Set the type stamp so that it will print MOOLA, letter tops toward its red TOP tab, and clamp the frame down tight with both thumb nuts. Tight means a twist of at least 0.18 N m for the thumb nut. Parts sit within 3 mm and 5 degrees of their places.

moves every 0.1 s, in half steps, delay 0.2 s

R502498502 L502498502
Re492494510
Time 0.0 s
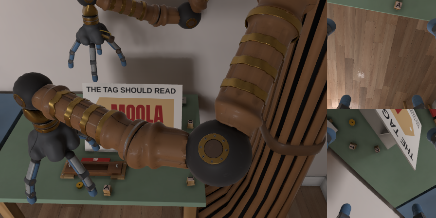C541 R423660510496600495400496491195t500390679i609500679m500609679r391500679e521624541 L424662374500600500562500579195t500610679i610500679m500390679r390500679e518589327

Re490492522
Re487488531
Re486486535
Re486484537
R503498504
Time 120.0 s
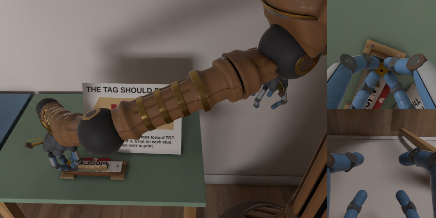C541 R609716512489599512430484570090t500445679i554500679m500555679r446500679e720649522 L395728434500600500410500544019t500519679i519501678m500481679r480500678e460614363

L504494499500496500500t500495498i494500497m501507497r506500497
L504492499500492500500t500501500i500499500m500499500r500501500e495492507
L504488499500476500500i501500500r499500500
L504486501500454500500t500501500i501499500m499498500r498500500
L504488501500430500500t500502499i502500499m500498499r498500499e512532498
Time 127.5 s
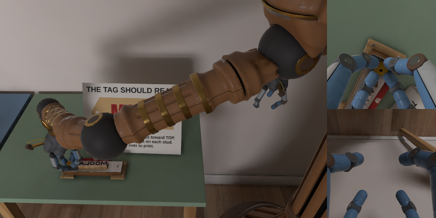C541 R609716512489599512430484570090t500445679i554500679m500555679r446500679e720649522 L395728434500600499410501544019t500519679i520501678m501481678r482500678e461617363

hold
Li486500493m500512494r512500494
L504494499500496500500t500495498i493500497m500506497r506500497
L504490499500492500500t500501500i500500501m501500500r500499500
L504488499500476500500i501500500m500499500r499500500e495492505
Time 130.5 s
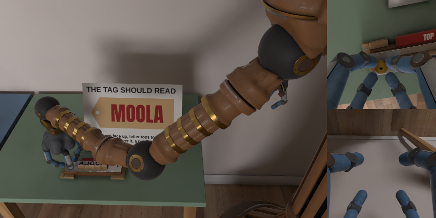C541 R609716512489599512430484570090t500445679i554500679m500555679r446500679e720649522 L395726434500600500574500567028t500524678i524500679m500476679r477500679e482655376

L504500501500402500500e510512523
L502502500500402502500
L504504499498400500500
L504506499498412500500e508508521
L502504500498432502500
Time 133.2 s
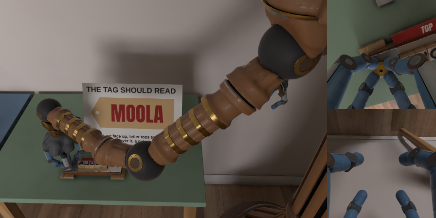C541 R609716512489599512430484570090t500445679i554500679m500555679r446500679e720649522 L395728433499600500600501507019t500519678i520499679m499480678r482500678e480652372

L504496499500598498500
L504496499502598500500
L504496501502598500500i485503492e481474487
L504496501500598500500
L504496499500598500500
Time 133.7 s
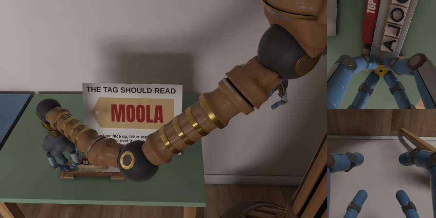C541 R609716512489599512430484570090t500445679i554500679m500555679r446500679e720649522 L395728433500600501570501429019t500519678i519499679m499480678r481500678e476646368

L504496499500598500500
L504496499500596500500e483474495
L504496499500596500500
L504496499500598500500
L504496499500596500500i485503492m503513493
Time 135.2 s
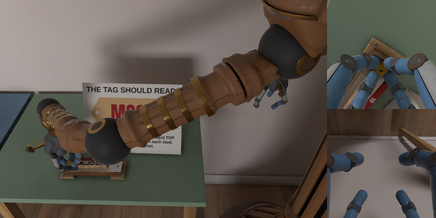C541 R609716512489599512430484570090t500445679i554500679m500555679r446500679e720649522 L395728434500600500408500540019t500520678i520501679m501481678r482500678e462620363

hold
Lt500492496i486500493m501509495r511499494
Lt500494496i489500494m501507496r509499495
hold
hold
L504494499t500494497
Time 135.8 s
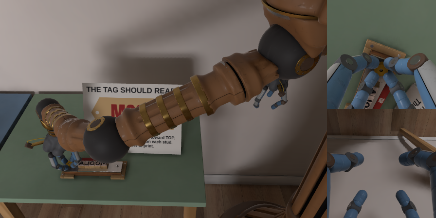C541 R609716512489599512430484570090t500445679i554500679m500555679r446500679e720649522 L395728434500600500410501544020t500520678i520501679m501480678r481500678e462620363

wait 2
L502494500m500507497r509500496
L502492500500496500500t500497498i495500497m500503498r504500498
L504488499500488500500t500501500i501500500m500500499r499500500
L504488497500468502500m500499500
L502488498500446502500t500502500i501500500m500499500r498500500
L502490502500424500500i501500500e519546505
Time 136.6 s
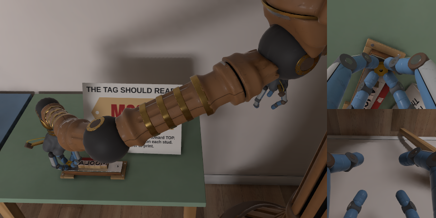C541 R609716512489599512430484570090t500445679i554500679m500555679r446500679e720649522 L395727434500600500407500537022t500521678i522501679m501479678r480500679e462620362

L504494501500410500500i503500500m500498500r497500500e536582510
L504500499500406500500t500501501
L504500499500404500500t500501501m499498501r498500501
L504500499500404500500t500501501i500499500r498500501
L504500499498404500500t500501500
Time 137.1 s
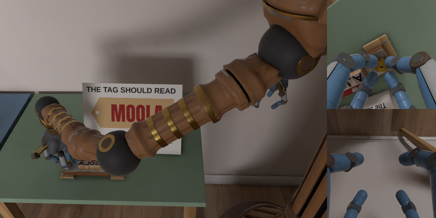C541 R609716512489599512430484570090t500445679i554500679m500555679r446500679e720649522 L395725434500600500409500459025t500522678i524501679m501478678r478500678e469633362

L502498500498406500500
L502496500500406500500
L504498499500404500500e510518510
L504498499498404500500
L502498502498406500500
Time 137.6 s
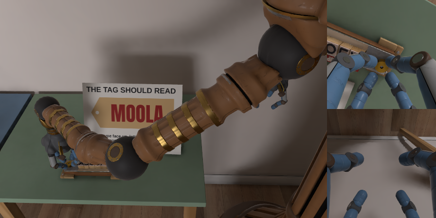C541 R609716512489599512430484570090t500445679i554500679m500555679r446500679e720649522 L395726433501600501479501402027t500524679i524500679m500476679r476500679e472640364

L502498502500406500500
L504498499500404502500e510520512
L504496499500404502500
L502498500500404500500
L502498500500402500500e510518521
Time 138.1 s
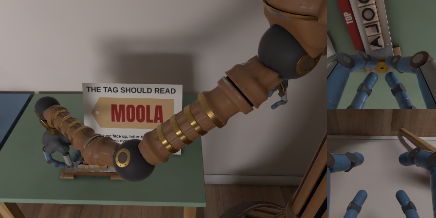C541 R609716512489599512430484570090t500445679i554500679m500555679r446500679e720649522 L395726434500600500566500425028t500524679i524500679m500476679r476500679e476646367

L504498499498400500500
L504498499498400500500
L504498499500400500500e512518520
L502496500500400502500
L502498500498402502500
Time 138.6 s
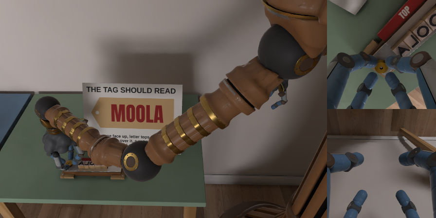C541 R609716512489599512430484570090t500445679i554500679m500555679r446500679e720649522 L395726434500600500599500512028t500524679i524500679m500476679r476500679e480652373

L502498500500402500500e510514523
L504498501500400500500
L504500499498400500500
L504502499498402500500e510512525
L502502500498402502500
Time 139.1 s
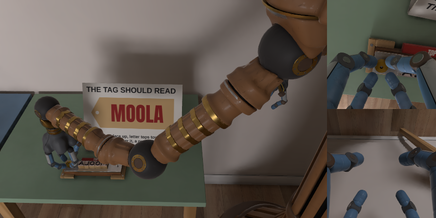C541 R609716512489599512430484570090t500445679i554500679m500555679r446500679e720649522 L395726434501600500537500593028t500524679i524500679m500476679r476500679e484657379

L502504500500404502500
L502504500500418500500e505508519
L502504500498438500500
L502500500498466502500
hold
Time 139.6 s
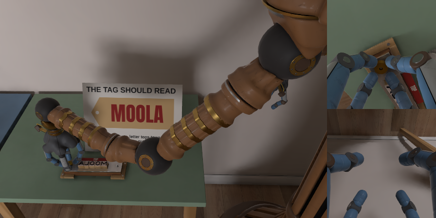C541 R609716512489599512430484570090t500445679i554500679m500555679r446500679e720649522 L395727433501600500457500590028t500524679i524500679m500476679r476500679e487660384

hold
hold
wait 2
L502498500
L502500500
hold
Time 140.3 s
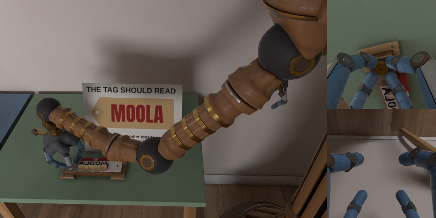C541 R609716512489599512430484570090t500445679i554500679m500555679r446500679e720649522 L395728434500600500453500588028t500524679i524500679m500476679r476500679e487661384

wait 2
Lt500495500i494500500m500505500r506500500
L502500498500504500500
L502500500500516500500m500506499r506500499
L502500500500532500500t500499500i497500499m500502499r502500499
L504500499500560500500t500496498i492501496m501507496r507500496e490488488
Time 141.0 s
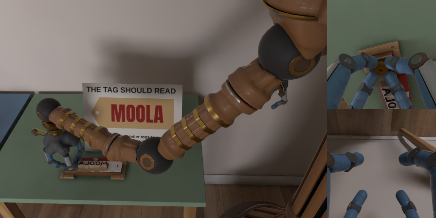C541 R609716512489599512430484570090t500445679i554500679m500555679r446500679e720649522 L395728434500600500458500591022t500520679i521499680m499479680r480500680e487661384

L504500499500586500500t500492495i486501492m501513493r513499493
L502498498500596500500t500490494i483502490m502516491r516499491
L502498500502596500500m502515492e482484481
L502496500502598500500
L502496500500598500500r515498492
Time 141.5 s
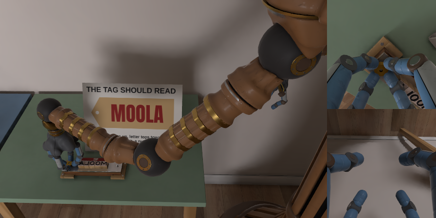C541 R609716512489599512430484570090t500445679i554500679m500555679r446500679e720649522 L395728434500600500535501594019t500519678i519499679m499481678r481501679e484658379

L502496500500598498500e481478483
L502496500500598498500
L502496500502596500500
L502496500502598500500e485478484
L502496500500598500500
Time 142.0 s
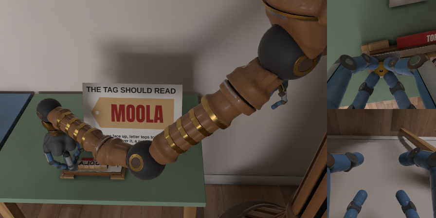C541 R609716512489599512430484570090t500445679i554500679m500555679r446500679e720649522 L395728434500600499594501535019t500519678i519499679m499481678r481500679e481653374

L502496500500598500500
L504496499502598498500e481476487
L504496499500598498500
L504496499500596500500i484503491m503514492r515497492
L504496499502596500500e484474489
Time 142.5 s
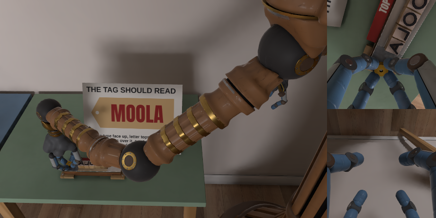C541 R609716512489599512430484570090t500445679i554500679m500555679r446500679e720649522 L395729433500600500582500443019t500519678i519499679m499481678r481500679e477647369

L504496499500598500500
L504496499500598500500
L504496499500598500500
L504496499500598500500e483474495
L504496499500596500500
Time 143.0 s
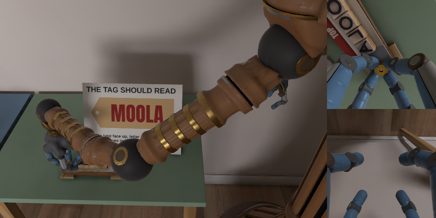C541 R609716512489599512430484570090t500445679i554500679m500555679r446500679e720649522 L395729434500600500492500400019t500519678i519500679m500481678r481500679e473641366

L504496499500596498500
L504494501500594498500e482472501
L504496501500594500500e481466495
L504496499502594500500
L504494499502596500500e475456498
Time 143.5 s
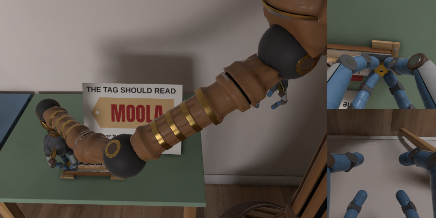C541 R609716512489599512430484570090t500445679i554500679m500555679r446500679e720649522 L395729434500600500420500440019t500519678i520500679m500481678r481500679e469634364

L504494499500598500500e460418501
L504496499500594500500t500490495i484501492m502513494r514498493e459412509
L502494498500580500500
L502494498500556500500e491482506
L504496499502528500500
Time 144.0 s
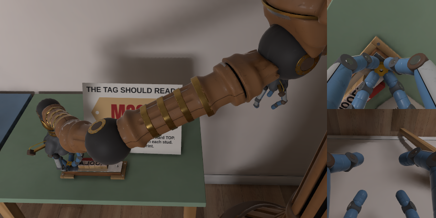C541 R609716512489599512430484570090t500445679i554500679m500555679r446500679e720649522 L395729434500600499406500533019t500519678i520501679m501481678r482500679e461618363

hold
hold
Li483500491m501513493r514499492
hold
Lt500491495i486500492m501511494r512500493
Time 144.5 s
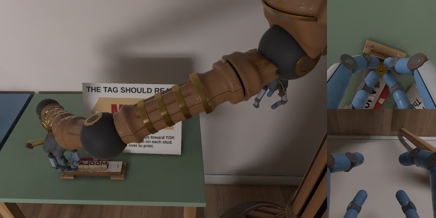C541 R609716512489599512430484570090t500445679i554500679m500555679r446500679e720649522 L395729434500600500410500544019t500519678i520501679m501481679r482500679e461617363

L502492500500496500500t500496498i494500497m500505498r505500498
L502490500500492500500t500501500i501500500m500499500r499500500
L502488500500472500500i501500500m500499500r499500500
L502488500500448500500t500502500i501500500m500499500r498500500
L504490501500428500500t500502499i502500499m500498499r498500499e516538499
L504492501500410500500t500502500r498500500e537582502
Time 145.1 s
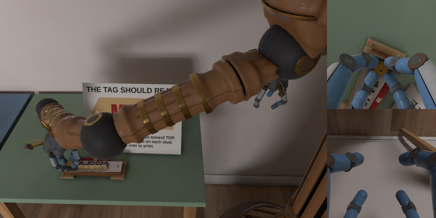C541 R609716512489599512430484570090t500445679i554500679m500555679r446500679e720649522 L395727434500600500404500529022t500521679i522501680m501479679r480499679e461617362

L504498497500402500500r497500500e544594508
L504500497498402500500i501499500m499498500
L504500499498404500500t500501500
L502498500498406500500
L504500499498406500500
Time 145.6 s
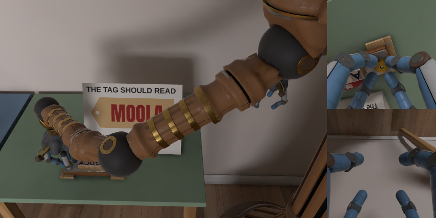C541 R609716512489599512430484570090t500445679i554500679m500555679r446500679e720649522 L395726434501600501422501437027t500523678i524500679m500477678r477500679e469634363

L504498499498406500500
L502498502500406502500e510520512
L502498502500404502500
L504498499500404500500
L504498499500404500500e509518515
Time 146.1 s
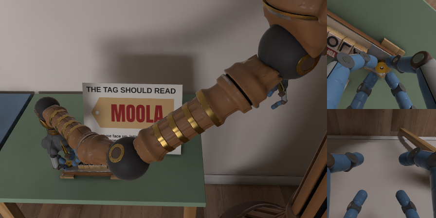C541 R609716512489599512430484570090t500445679i554500679m500555679r446500679e720649522 L395726434500600500494500400028t500524678i524500679m500476678r477500679e473641365

L504498499500404500500
L502496500498402500500
L502498500498400500500
L502498500500400500500e511520516
L504498499500402500500
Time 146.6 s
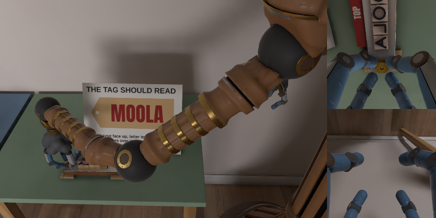C541 R609716512489599512430484570090t500445679i554500679m500555679r446500679e720649522 L395726434500600500584500446028t500524678i524500679m500476678r477500679e477648369

L502496500498402502500
L504498499498402500500e512516520
L504498499500400500500
L502498500500400502500
L502498500500402502500e512516522
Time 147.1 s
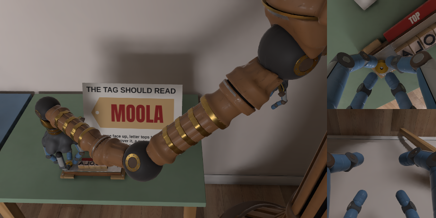C541 R609716512489599512430484570090t500445679i554500679m500555679r446500679e720649522 L395726433500600500596500529028t500524678i524500679m500476678r477500679e481653374

L504498501498402500500
L504500499498400500500
L502502500500400500500e510512523
L502502498500402502500
L502504500498404502500
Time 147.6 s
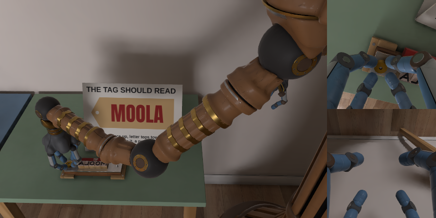C541 R609716512489599512430484570090t500445679i554500679m500555679r446500679e720649522 L395727434501600500520500598028t500524678i524500679m500476678r477500679e485658380

L504504501498418500500e506506521
L504504501498440500500
L502500498500468502500
L502498500
L502498500500500500500
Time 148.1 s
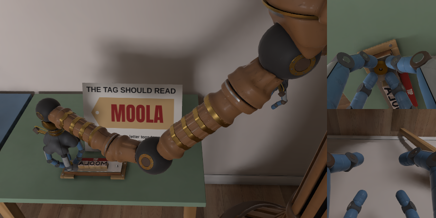C541 R609716512489599512430484570090t500445679i554500679m500555679r446500679e720649522 L395728434500600500456500590028t500524678i524500679m500476678r477500679e487661384

L502498500
hold
Lt500498500i497500500m500502500r503500500
L502498500t500496500i495500500m500504500r505500500
L502500500500504500500
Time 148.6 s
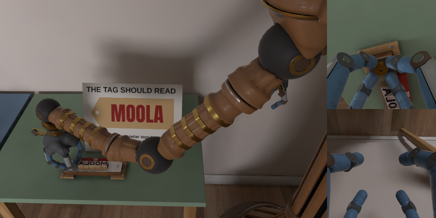C541 R609716512489599512430484570090t500445679i554500679m500555679r446500679e720649522 L395728434500600500455500589026t500523678i523500679m500477678r477500679e487660384

L502500500500516500500t500496501i499500500m500504501r506500500
L504500499500532500500t500500499i497500499m500501500r502500499
L504500499500560500500t500497498i492501496m500507496r508500496
L502498500500588500500t500493495i485501492m500512492r512500492e486486480
L502498498500598500500t500491496i483502491m501514492r514499492
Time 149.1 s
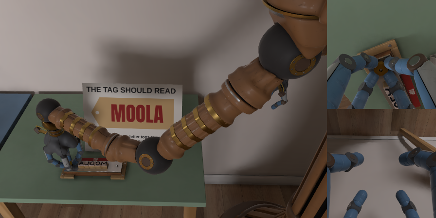C541 R609716512489599512430484570090t500445679i554500679m500555679r446500679e720649522 L395729434500600500490500600021t500520678i521499679m499480679r481500679e486660383

L502496498502600500500t500492496
L502496500502600500500m502512494e484482480
L502496500500600500500
L502496500500600500500i485503492m503512493
L502496500502600500500e482478481
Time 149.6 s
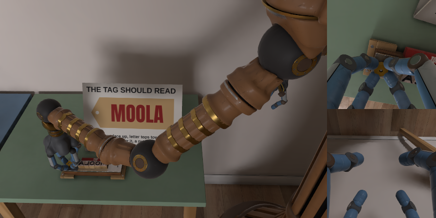C541 R609716512489599512430484570090t500445679i554500679m500555679r446500679e720649522 L395729434500600499577501564019t500519678i520499679m499480678r482501678e483656377

L502496500502600500500
L502496500500602500500
L504496499500600500500r514497493e481476487
L504496501500600500500
L504496499500600500500
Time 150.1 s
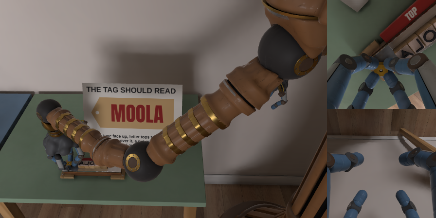C541 R609716512489599512430484570090t500445679i554500679m500555679r446500679e720649522 L395729433499600500596501471019t500519678i520499679m499480678r482500679e479650371

L504496499500598498500e480474489
L504496501500596498500
L504496501500596500500
L504496501500596500500
L504496501502596500500e480466489
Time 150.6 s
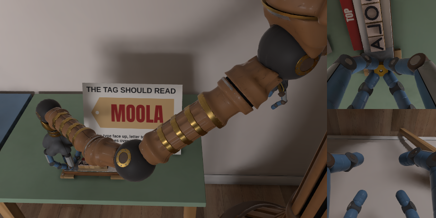C541 R609716512489599512430484570090t500445679i554500679m500555679r446500679e720649522 L395729434500600500532500405019t500519678i520499679m499480678r482500679e475645367

L504496499502596500500
L504496499500596500500i485504492m504512494r514497492e481470493
L504494499500596500500
L504496499500596500500m505512494r515494492
L504496499500596500500
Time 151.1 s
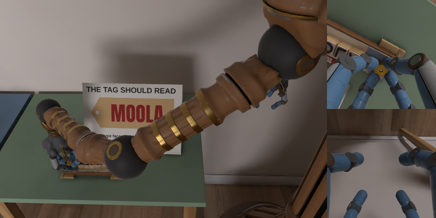C541 R609716512489599512430484570090t500445679i554500679m500555679r446500679e720649522 L395729434500600500443500418019t500519678i520498679m498480678r481505679e470637364

L504496501500598498500i485508492r515486492e480458500
L504496501500600498500i487509493m507511494r512488493e460424501
L504496499500598500500t500492495i486510492m508512493r514487492e460420503
L504494499502590500500t500491495
L504496497502580498500m511511494r513487493e489482508
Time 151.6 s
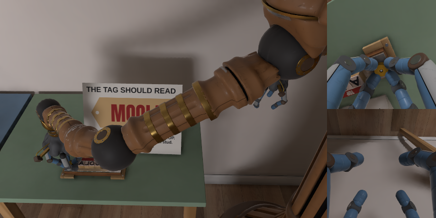C541 R609716512489599512430484570090t500445679i554500679m500555679r446500679e720649522 L395729434500600499401500488019t500520678i520494679m495481677r482505678e463623363

L502496498500568500500i485513492m507508496r512493493
L502496498500554500500e491482508
L502496500500540500500
L504496499500528500500t500490495r514494492
L504496499
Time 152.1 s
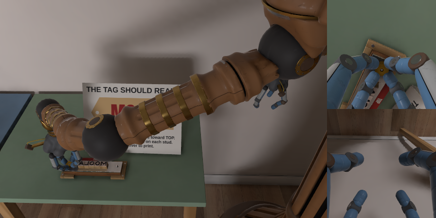C541 R609716512489599512430484570090t500445679i554500679m500555679r446500679e720649522 L395729434500600499411500545019t500520678i519500678m500481677r481499679e461618363

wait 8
L504496499
hold
hold
Lt500494497i492504496m503505498r509496496
Lt500499499i499501499m501501499r502499499
Lt500501500i501500500m500499500r499500500
Lt500501500i501501500m501498500r498499500
